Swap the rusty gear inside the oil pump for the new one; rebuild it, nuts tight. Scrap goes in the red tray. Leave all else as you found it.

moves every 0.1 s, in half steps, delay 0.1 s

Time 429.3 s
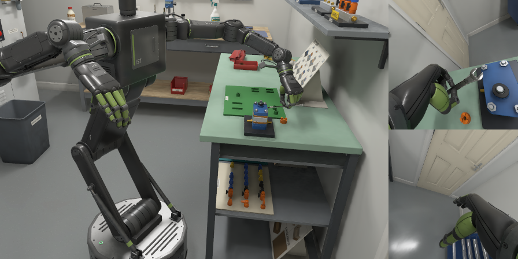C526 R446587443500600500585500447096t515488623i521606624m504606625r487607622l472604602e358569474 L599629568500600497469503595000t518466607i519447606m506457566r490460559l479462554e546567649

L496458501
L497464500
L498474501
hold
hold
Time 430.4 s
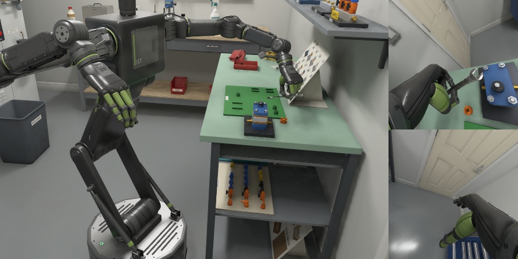C526 R454587443500600500588500453096t515488623i521606624m504606625r487607622l472604602e367569467 L599622578500600497463503593000t518466607i519447606m506457566r490460559l479462554e539564659

B498496565
B498496569
B498496568
B498496563
B498497554
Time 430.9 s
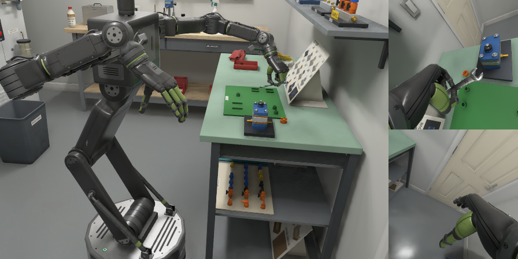C526 R486587452500600500597500476096t515488623i521606624m504606625r487607622l472604602e395569453 L593622617501600497441503581000t518466607i519447606m506457566r490460559l479462554e515564681

B498498541
B499499526
hold
hold
hold
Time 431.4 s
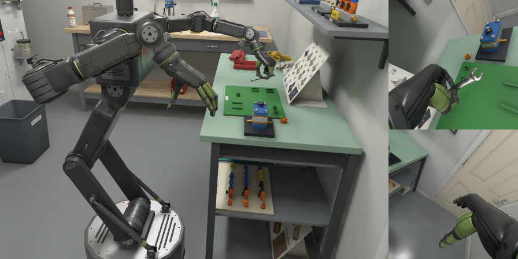C526 R499587458500600500599500486096t515488623i521606624m504606625r487607622l472604602e406569450 L587622634501600497433503574000t518466607i519447606m506457566r490460559l479462554e505564688

hold
hold
hold
hold
L496498501500498500500
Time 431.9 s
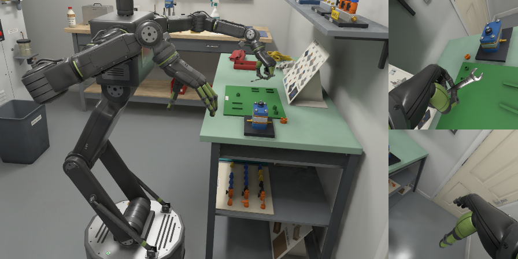C526 R498587458500600500599500486096t515488623i521606624m504606625r487607622l472604602e406569450 L588622634501600498433503574000t518466607i519447606m506457566r490460559l479462554e505564688

L489504499500492500500
L477510498500484500500
L465518495501476502500
L455522493501470502500
L451524491500468500500
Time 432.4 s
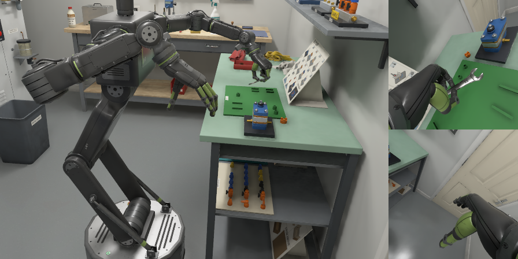C526 R498587458500600500599500486096t515488623i521606624m504606625r487607622l472604602e406569450 L581626633501600499421501562000t518466607i519447606m506457566r490460559l479462554e501563692

L451522489500466500500
L450522487501466502500
L450524487501466502500
L450526487500466500500e495506504
L452524486500466500500t500499499
